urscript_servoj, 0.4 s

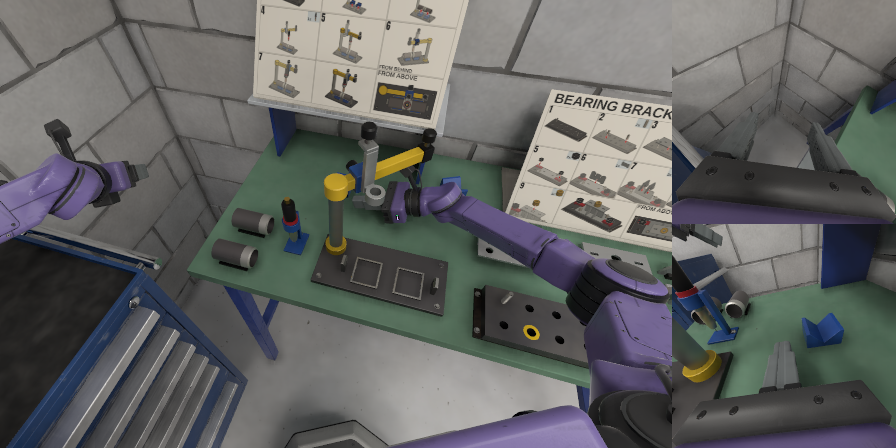R joints 49 47 111 70 139 44 -107, 638 -171 36, 45 84 -31, 88 -47 0, 0. L joints 107 59 62 99 34 51 55, 679 324 179, 79 6 -62, 8 -100 0, 70. Torso joints 754. Base. Head -11 52. Camera 124 -14 643, 60 -12 -79, -19 -98 0
servoj([0.8597, 0.8159, 1.9424, 1.2303, 2.4313, 0.7625, -1.8712]) # right
rq_move(255) # right
servoj([1.8644, 1.0336, 1.0893, 1.7250, 0.5994, 0.8870, 0.9585]) # left
rq_move(65) # left
set_torso([0.754])
set_base([0.000, 0.000, 0.0000])
set_head([-0.1908, 0.9159])

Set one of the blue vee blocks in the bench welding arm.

servoj([0.9122, 0.7668, 1.9210, 1.1108, 2.3997, 0.8255, -1.8731]) # right
rq_move(146) # right
servoj([1.8637, 1.0327, 1.0893, 1.7233, 0.6004, 0.8861, 0.9583]) # left
set_base([0.000, 0.000, 0.0001])
